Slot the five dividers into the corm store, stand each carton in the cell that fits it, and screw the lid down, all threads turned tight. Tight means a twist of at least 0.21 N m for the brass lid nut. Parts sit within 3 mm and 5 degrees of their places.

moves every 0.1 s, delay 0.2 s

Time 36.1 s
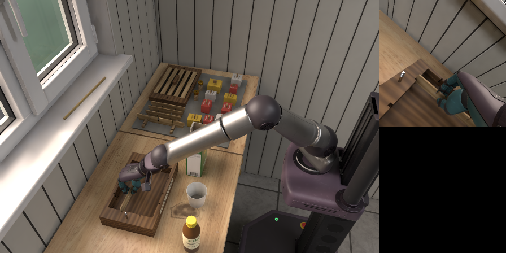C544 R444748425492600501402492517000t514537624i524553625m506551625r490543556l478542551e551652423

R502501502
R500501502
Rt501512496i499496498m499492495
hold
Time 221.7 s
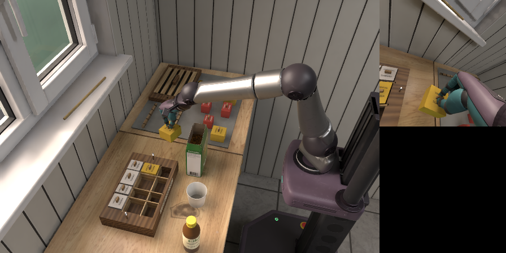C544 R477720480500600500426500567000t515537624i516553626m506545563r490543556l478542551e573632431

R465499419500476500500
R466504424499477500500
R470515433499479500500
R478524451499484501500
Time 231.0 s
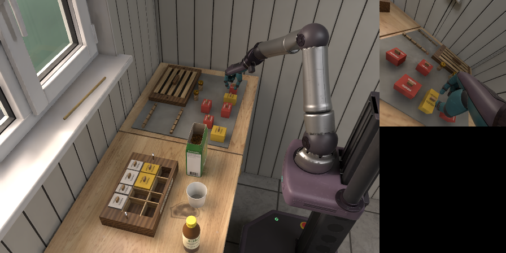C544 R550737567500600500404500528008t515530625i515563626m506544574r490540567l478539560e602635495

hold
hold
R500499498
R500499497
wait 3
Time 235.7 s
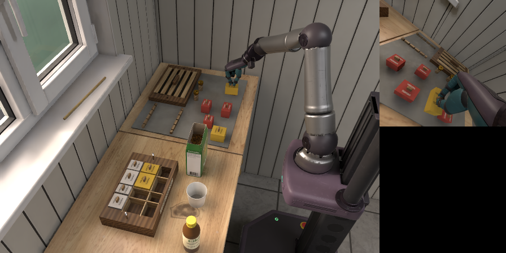C544 R548729565500600500404500530000t515535625i517551625m506545563r490543556l478541551e602631489

R447480443
R440488439
R437494438500499500500
R437497438
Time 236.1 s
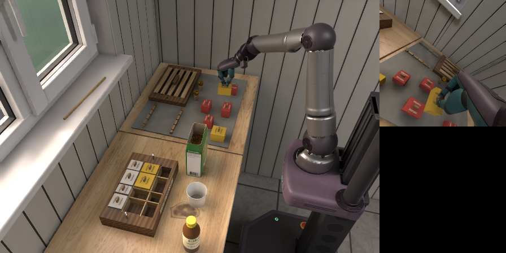C544 R537721552500600500404500530000t515535625i517551625m506545563r490543556l478541551e600627479

R438498437
R440498435
R440498434500499500500
R442498432
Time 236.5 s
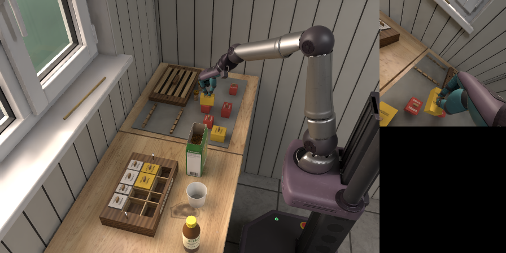C544 R515720531500600500404500529000t515535625i517551625m506545563r490543556l478541551e595625471

R444499430
R447499428t504515495
R451499427500499501500
R454499426e474506466
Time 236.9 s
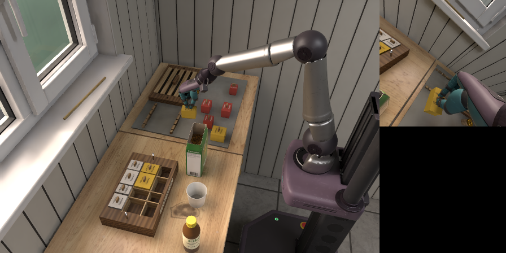C544 R495720509500600500404500528000t515535625i517551625m506545563r490543556l478541551e588625464

R457500425
R460500422
R462500419
R465500417
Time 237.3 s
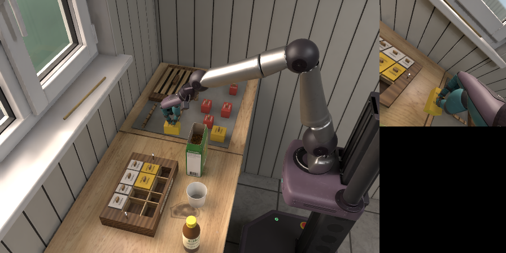C544 R478720485500600500404500527000t516535625i517551625m506545563r490543556l478541551e579627454

R468501416500499501500
R472501416
R473499417
R475504422
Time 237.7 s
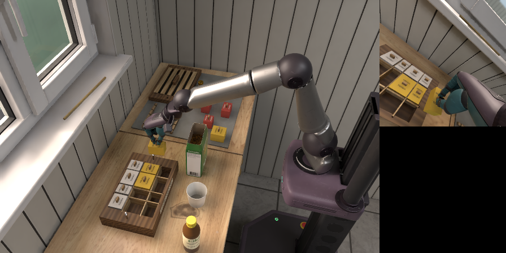C544 R465720457500600500404500527000t516535625i517551625m506545563r490543556l478541551e572631440

R477514430
R482524448
R490529468
R496524486500499501500
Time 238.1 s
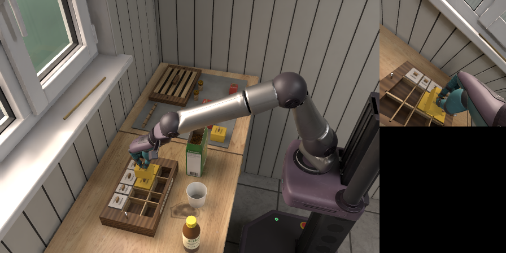C544 R455722431500600500404499526000t516535625i517551625m506545563r490543556l478541551e566637426

R500514496
hold
hold
hold
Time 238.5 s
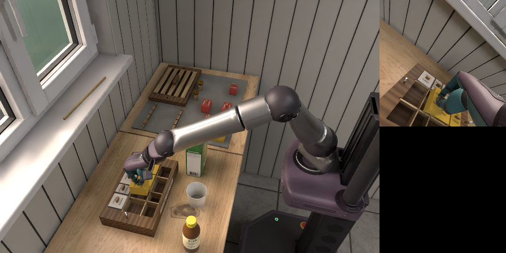C544 R452731422499600500403499526000t516535625i517551625m506545563r490543556l478541551e561642421

hold
hold
R501499502
R502499503
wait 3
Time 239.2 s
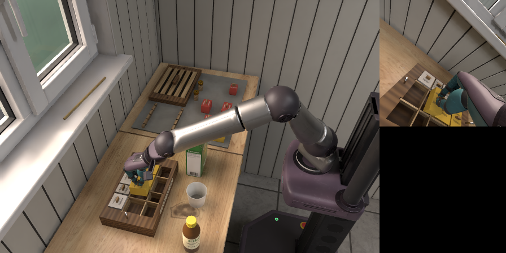C544 R452731422499600500403499525000t516535625i517551625m506545563r490543556l478541551e561642421

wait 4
R501500501500502500500
R500501501500503500500
R500501501500504500500
R500502500500504500500
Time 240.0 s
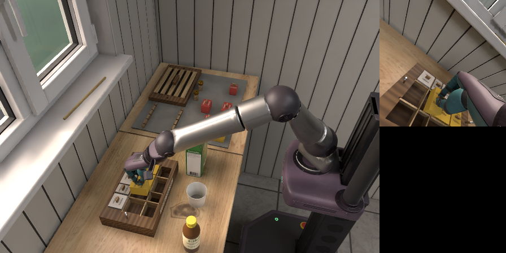C544 R452731423499600500404499526000t516535625i517551625m506545563r490543556l478541551e561642421

R500502500500504500500
R499503500500504501500
R499504501
R500507501500503501500
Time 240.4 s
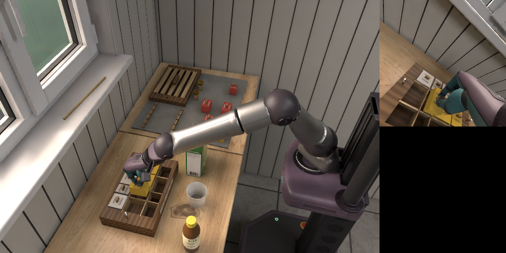C544 R452732423499600500405499531000t516535625i517551625m506545563r490543556l478541551e561644419

R501510502
R501511501
hold
R501503500
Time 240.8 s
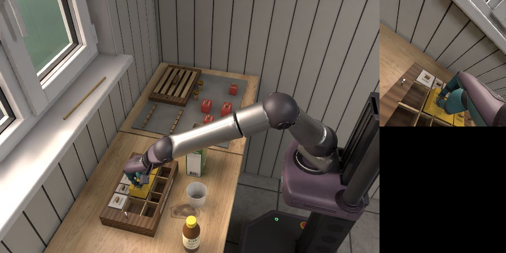C544 R451735423498600500406498534000t516535625i517551625m506545563r490543556l478541551e560645417

hold
Rt502515495
hold
hold
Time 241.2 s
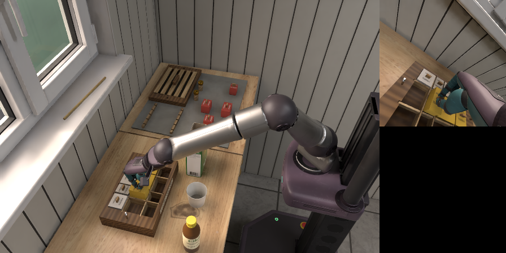C544 R451736423498600500406498534000t516535625i517551625m506545563r490543556l478541551e559646416

hold
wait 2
R501506501
R500513500
R501520500
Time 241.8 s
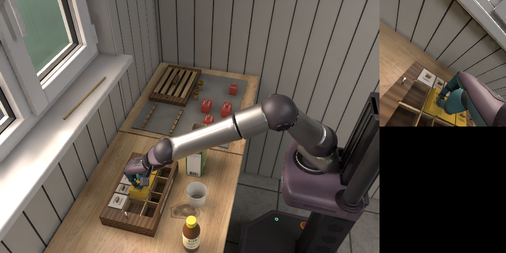C544 R451736423498600500406498534000t515536625i517551625m506545563r490543556l478541551e559646416

R501520500t502512496i501495498
R502514500t500504499i500499500
Rt500499500i500501500
Rt500497500i499503501
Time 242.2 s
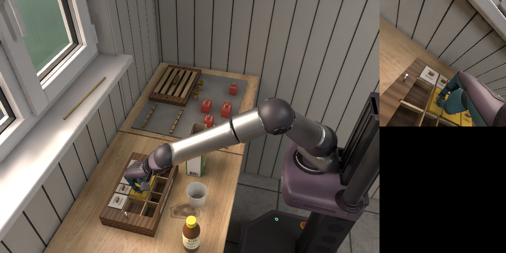C544 R451743422498600500406498534000t515535625i517551625m506545563r490543556l478541551e557648415

Rt500495500i499505501
Rt501485499i498521500m500499505r500498504l500500503
Rt500487499i498521500m500498507r500499504l500499503
Rt500494499i499513498m500499507r500498507l501498506
